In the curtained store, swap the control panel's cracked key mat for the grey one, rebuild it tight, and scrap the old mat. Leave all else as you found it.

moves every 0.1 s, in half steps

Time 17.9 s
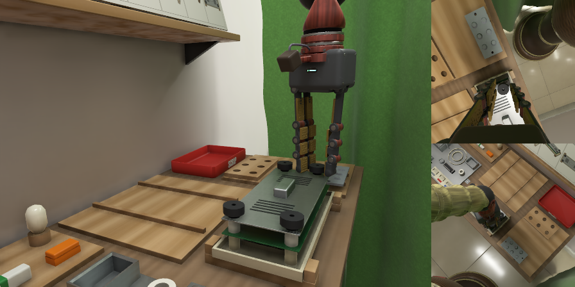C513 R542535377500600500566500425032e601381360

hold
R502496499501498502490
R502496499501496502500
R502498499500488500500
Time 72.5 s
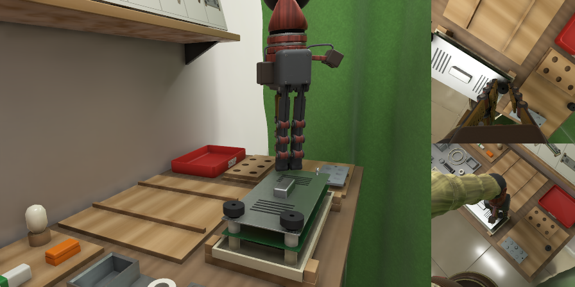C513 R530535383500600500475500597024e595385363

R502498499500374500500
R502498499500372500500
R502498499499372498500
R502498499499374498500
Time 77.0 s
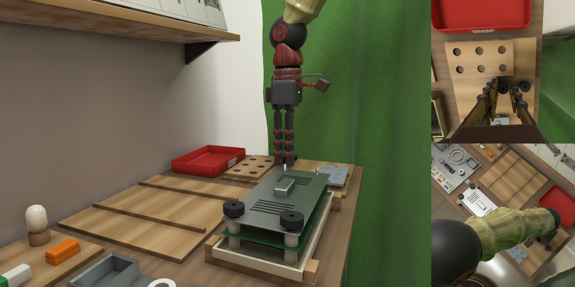C513 R541548432500600500547500589024e595397391

R503506498
R503504498
R503502498
R502496499
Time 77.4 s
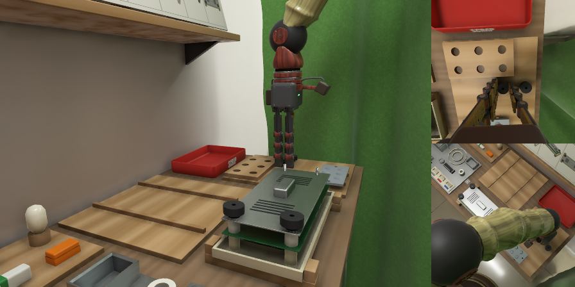C513 R541549432500600501547500589024e594398391

hold
hold
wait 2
R503496498
R503496498500500500515
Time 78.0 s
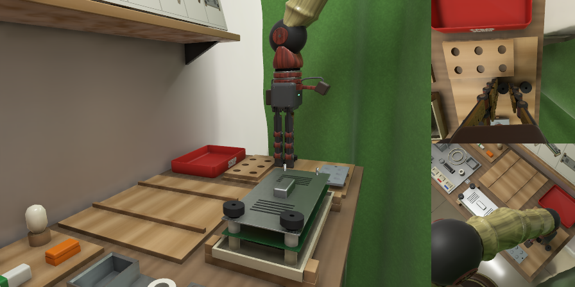C513 R541549431500600500547500589024e594398391

R503496498500500500513
hold
hold
hold
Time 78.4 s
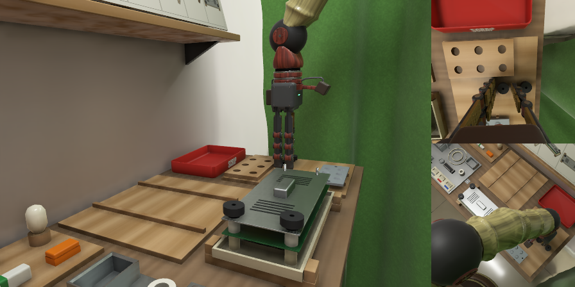C513 R541549431500600500547500589038e594398391

hold
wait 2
R502484499
R501466497
R500436496500502500500
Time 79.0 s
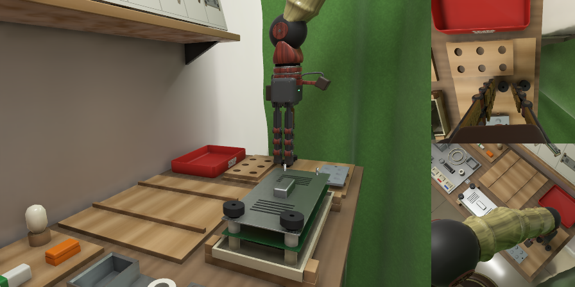C513 R541545431500600500547500588038e595396390

R499416487500508500500
R489410469500518500500
R481420445500528500500
R471446421500540500500
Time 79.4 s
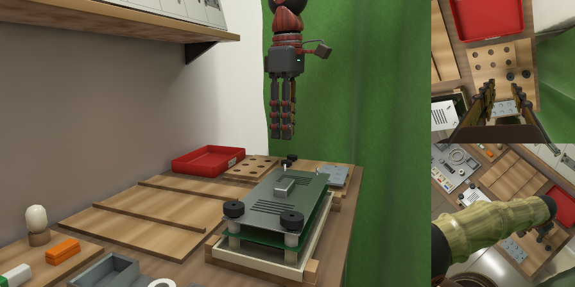C513 R538528424499600501559500581038e600387383

R464472404500552500500
R461490396499566498500
R460494395497578499500
R460496395498588501500
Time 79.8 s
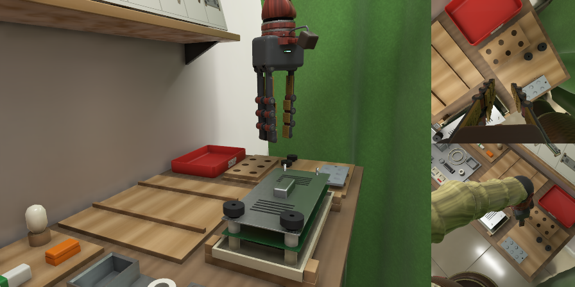C513 R530527403500600500590500543038e598384372

R463496395501598502500
R462496394500602500500
R460496395498604501500
R459498396499604503500
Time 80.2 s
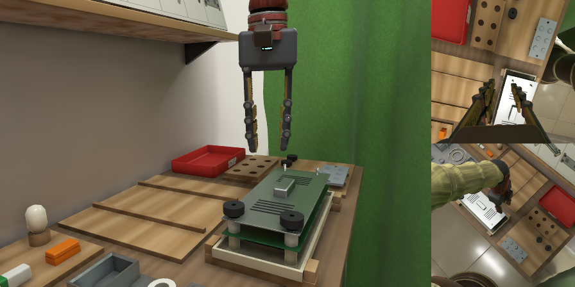C513 R521526381500600501596500473038e594384362

R461498396499604503500
R462496394498596501500
R460496395498588501500
R460498395498576501500
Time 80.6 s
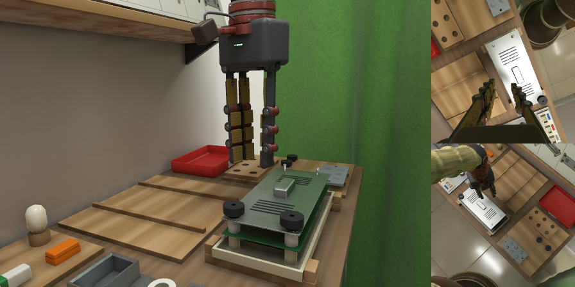C513 R513526359500600501559500419038e590385352

R462500398500564500500
R467502409501550502500
R473506425499538503500
R483508449498526501500
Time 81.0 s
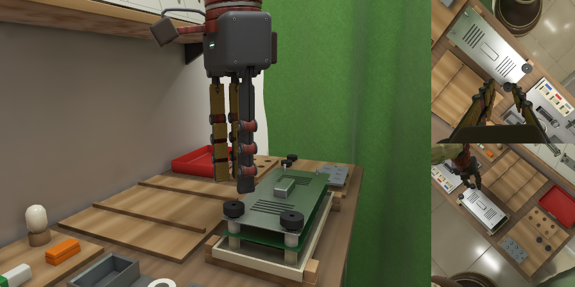C513 R506528342500600501529501404038e585388343

R491510472498516501500
R496506491498508501500
hold
hold
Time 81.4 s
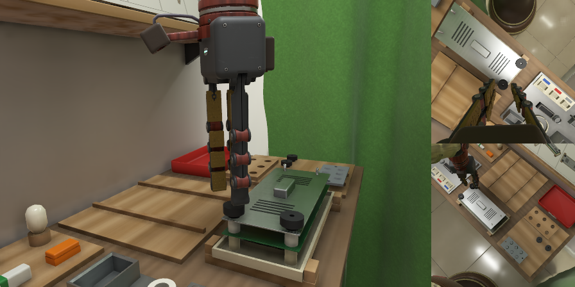C513 R505529339500600500524500403038e584390342

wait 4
R501496502
hold
hold
R503498501
hold
R503504501
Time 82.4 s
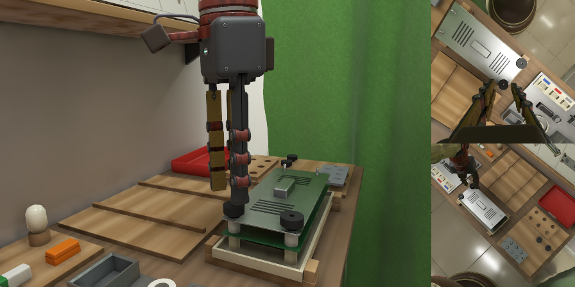C513 R505529339500600500524500403038e584390342

R502516499
R502526499
R501526502
R501518502
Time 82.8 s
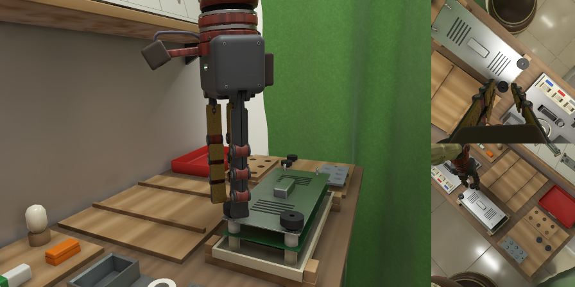C513 R505534339500600500524500403038e581393342

hold
hold
R503496501
hold
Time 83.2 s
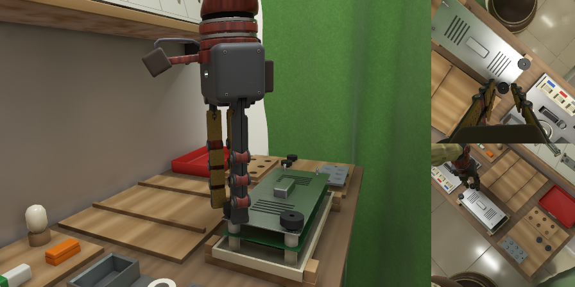C513 R505535339500600500524500403038e581393342

R503498501500500500479
hold
hold
hold
hold
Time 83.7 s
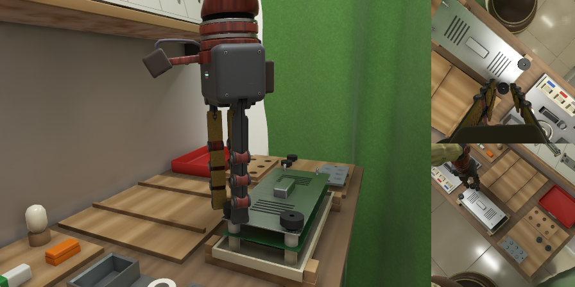C513 R505536339500600500524500403031e581393342

hold
hold
hold
hold
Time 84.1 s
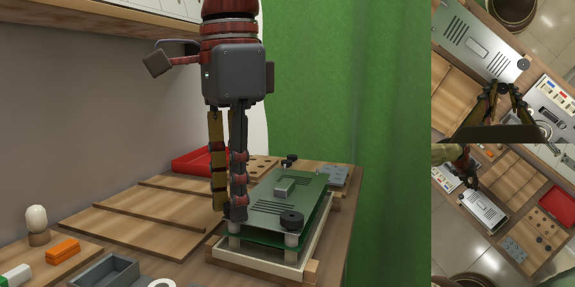C513 R505536339500600500524500403024e581393342

hold
R501496502500474500500
R501496502498426501500
R501496502498388501500
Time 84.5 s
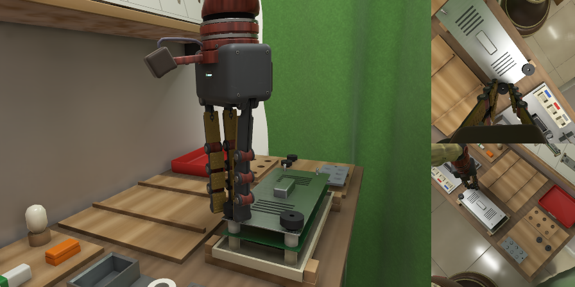C513 R505536339500600500554500416024e581393342

R501496502498374501500
R501496502500372500500
R501496502500374500500
R501496502499374498500
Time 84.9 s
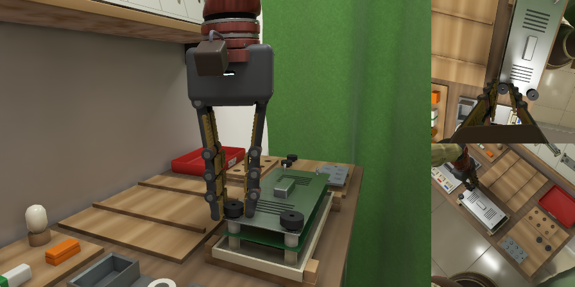C513 R505536339500600501599501490024e581393342

R500496500499374498500
R500496500499374498500
R500496500499372498500
R500496500499372498500
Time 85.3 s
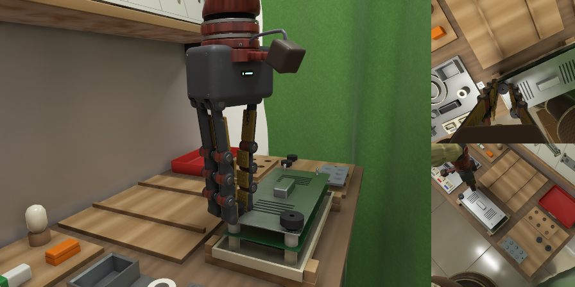C513 R505536340500600500570500572024e581393342

R500496500499374498500
R502496499499374498500
R502496499497374499500
R503496501498372501500
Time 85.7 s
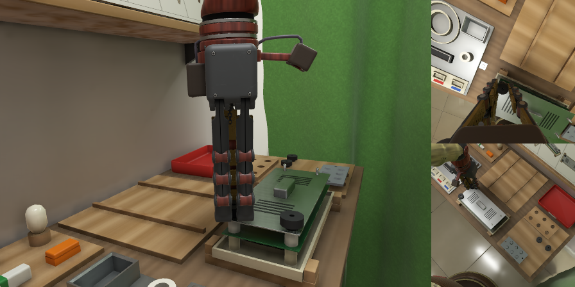C513 R505536340500600500488500599024e581393342

R503496501498372501500
R503496501500374500500
R503496501499374498500
R503496501499374498500
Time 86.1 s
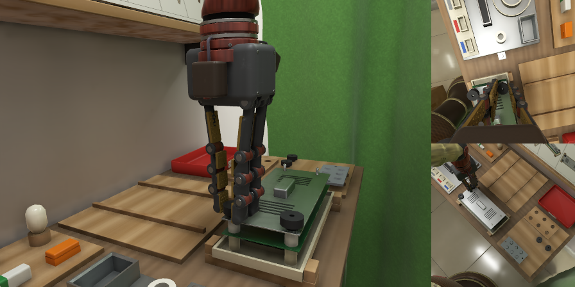C513 R505536339500600500415500552024e581393342

R503496501499372498500
R503496501500372500500
R503496501500374500500
R504496502500374500500
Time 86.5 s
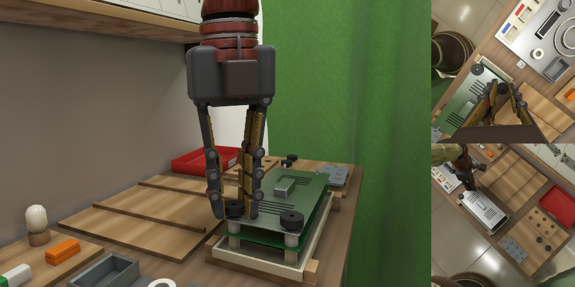C513 R505536339500600500406500466024e581393342

R504496502500374500500
R502496503499372498500
R502496503499372498500
R502496503500400500500
